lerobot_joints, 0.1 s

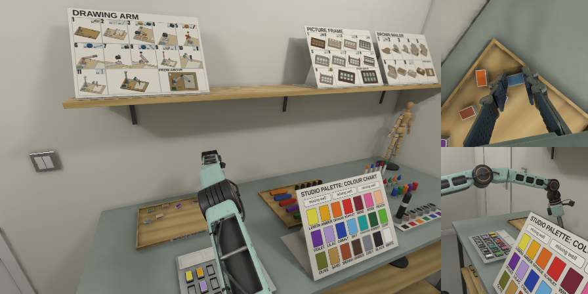R joints 1 71 -23 34 15 60 24, 792 -148 38, 25 -19 -95, -59 -81 1, 29. Torso joints 343. Base. Camera 8 105 666, 87 -30 -39, -33 -95 0
{"j1.pos": 1.2, "j2.pos": 71.5, "j3.pos": -23.2, "j4.pos": 34.3, "j5.pos": 14.6, "j6.pos": 60.0, "j7.pos": 24.3, "grip.pos": 21, "t1.pos": 343.3, "forward.pos": 0.0, "left.pos": 0.0, "turn_left.pos": 0.0}

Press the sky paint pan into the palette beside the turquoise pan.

{"j1.pos": 1.2, "j2.pos": 71.0, "j3.pos": -23.2, "j4.pos": 34.3, "j5.pos": 14.6, "j6.pos": 60.5, "j7.pos": 24.3, "grip.pos": 14, "t1.pos": 343.3, "forward.pos": 0.0, "left.pos": 0.0, "turn_left.pos": 0.0}
